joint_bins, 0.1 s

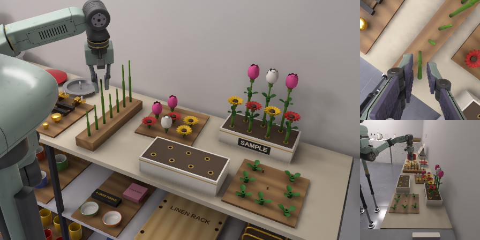R joints -60 108 72 104 76 101 99, 708 52 188, 12 8 -99, 56 -83 0, 20. Torso joints 604. Base. Camera -257 -557 799, 79 27 -55, 35 -94 4

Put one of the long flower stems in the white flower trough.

128 128 128 128 128 128 128 43 128 128 128 128
